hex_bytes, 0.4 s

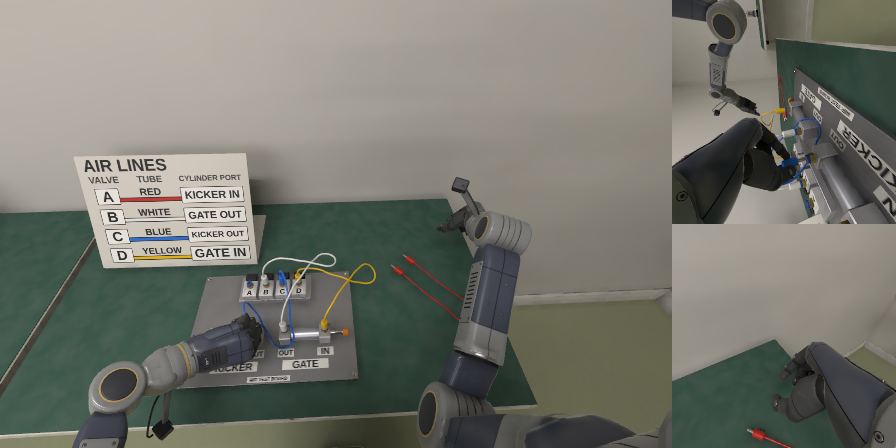R 272 544 503, -39 82 42, 73 0 68, 14, tips 15 26 124, 15 67 126, 6 44 74, -10 40 66, -21 39 59. L -179 604 265, 9 58 81, -100 7 7, 2, tips 16 -34 125, 16 -58 126, 7 -44 68, -10 -41 60, -21 -40 54. Base. Camera 695, 0 74 68, 100 0 0

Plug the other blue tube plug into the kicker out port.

800800800800800800D9C8008008008008008008008008008008008008008008008307FE821800800800FF87F47FC7FB800800800800800800800800800800800800800800800
